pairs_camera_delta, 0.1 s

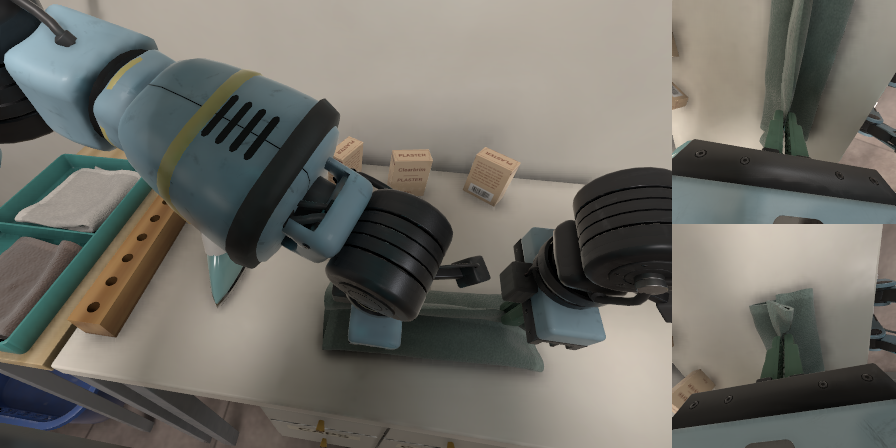R 225 114 415, 3 52 85, -15 85 -51, 4. L 47 104 421, 5 40 92, -14 91 -39, 5. Base. Head 9 49. Camera 1279, 0 -66 -75

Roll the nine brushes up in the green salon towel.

R: position x=-1 y=+9 z=+0 rotation rx=+1.0 ry=+0.0 rz=+0.0 grip=-4 | L: position x=-1 y=+10 z=+0 rotation rx=+1.5 ry=+0.0 rz=+0.0 grip=+1 | base forward=+0 left=+0 turn_left=+0.0 | head pan=+0.2 tilt=+0.0
